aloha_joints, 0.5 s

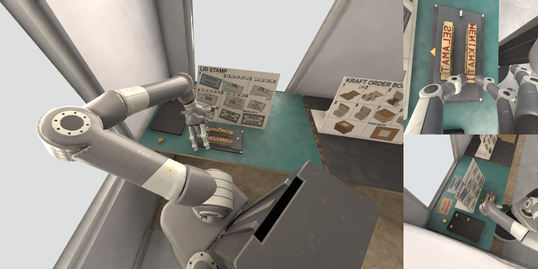R joints -42 58 -90 126 10 85 136, 313 -211 58, -43 -11 -90, -58 80 18, 15, tips 0 -20 175, 30 94 176, 0 17 178, -30 98 175. Torso joints 619. Base. Head -42 54. Camera -5 106 679, 43 -40 -81, -68 -74 0
[-0.726, 1.010, -1.574, 2.198, 0.183, 1.490, 2.372, 0.10, 0.000, -0.020, 0.175, 0.030, 0.094, 0.176, 0.000, 0.017, 0.178, -0.030, 0.098, 0.175, 0.619, 0.000, 0.000, 0.000, -0.741, 0.944]

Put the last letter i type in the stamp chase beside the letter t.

[-0.716, 1.017, -1.564, 2.202, 0.200, 1.476, 2.370, 0.00, 0.000, -0.011, 0.172, 0.030, 0.094, 0.176, 0.000, 0.003, 0.173, -0.030, 0.098, 0.175, 0.619, 0.000, 0.000, 0.001, -0.741, 0.944]
